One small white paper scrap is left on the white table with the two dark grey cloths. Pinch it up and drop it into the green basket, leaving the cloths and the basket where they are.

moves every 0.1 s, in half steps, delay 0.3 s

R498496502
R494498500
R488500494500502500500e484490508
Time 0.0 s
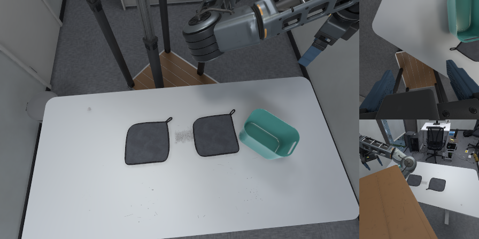C568 R601623353500600500436500423094e519600347

R480502486500506500500e468480518
R470506480500508500496e456474526
R462510472500508500500e448472532
R454510466500510500500
R448512460498514500500e448492528
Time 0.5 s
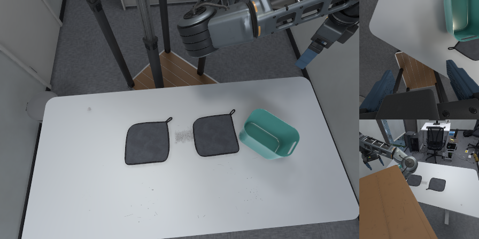C568 R598623350500600500434500425090e515598349

R444516454498514500495e448498528
R438516448500516500500
R434518444500518500500e450500530
R428520444500518500500e448488538
R422522446498518500495
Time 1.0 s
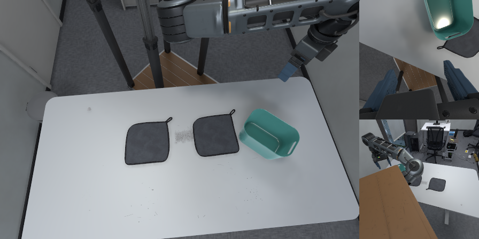C568 R586627341500600500427499432085e502594357

R424524446498518500500e456520526
R426522444498520500497
R426520446500518500500
R424518448500518500497e470516518
R424520448498518500500
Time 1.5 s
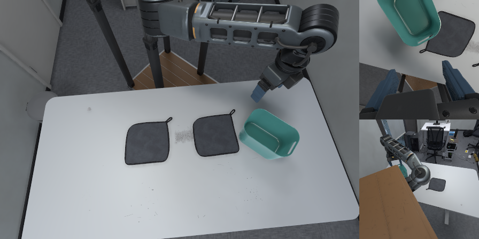C568 R567634326500600500417500445080e489597365

R424520448498520502500
R422524450500520502500e482518514
R422522454500518500495
R418522456498518500500
R414524456498518500497e480516514
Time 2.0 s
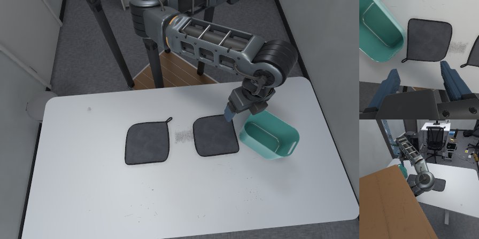C568 R547640311500600500408500460074e481602370

R410526458498518500500
R410526460498518502497
R414526462498518502500
R414522464500518500500e494512504
R414520464500518500500
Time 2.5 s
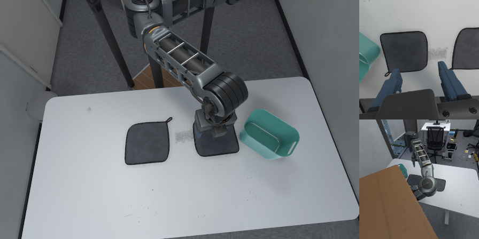C568 R522648298500600500402501478063e476607373

R414518466498520502495
R414524468498520502500
R414528470498518500497e502512496
R420528472498516500500
R424522474498516502500
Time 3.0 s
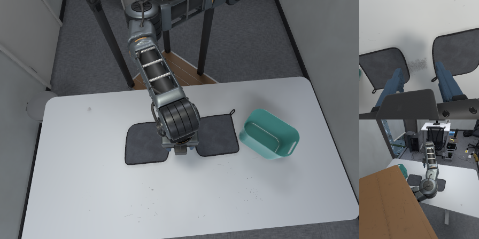C568 R499655288500600500400500495058e475612374

R430520476500516502500
R436518478500514500497
R446516482498512500500
R456512484498510502500
R466508488498506502500
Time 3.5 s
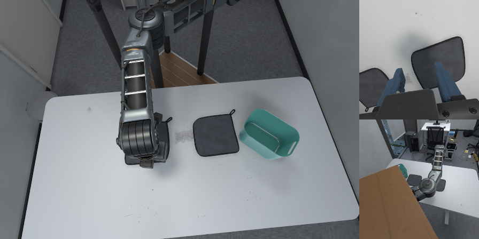C568 R478663281500600501401500510052e477615371

R474504492498504502500
R484500496
R494498500500502500500
hold
hold
